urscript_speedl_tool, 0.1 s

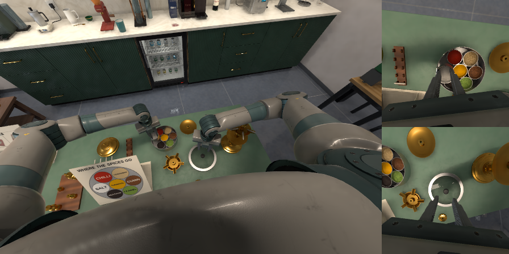R 76 695 258, 0 100 0, 98 0 -21, 44. L -245 768 375, 0 100 0, 89 0 46, 27. Base. Head -12 60. Camera 864, 0 87 50, 100 0 0

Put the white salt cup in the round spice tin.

speedl(in_tool([0.000, 0.000, 0.000, 0.00, 0.00, 0.00]), a=5) # right
rq_move(167) # right
speedl(in_tool([-0.008, -0.004, 0.030, 0.00, 0.00, 0.00]), a=5) # left
rq_move(189) # left
set_base([0.000, 0.000, 0.00])
set_head([0.00, 0.00])
